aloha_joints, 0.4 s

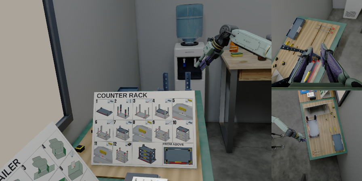R joints -33 110 77 79 84 67 16, 900 -185 267, 54 -37 -76, -82 -45 -36, 24. Torso joints 617. Base. Camera 971 1217 627, 20 -92 -33, -98 -19 -7
[-0.570, 1.918, 1.347, 1.378, 1.461, 1.165, 0.278, 0.20, 0.617, 0.000, 0.000, 0.000]

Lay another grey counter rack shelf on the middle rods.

[-0.569, 1.917, 1.348, 1.376, 1.460, 1.165, 0.280, 0.20, 0.617, 0.079, -0.009, 0.000]
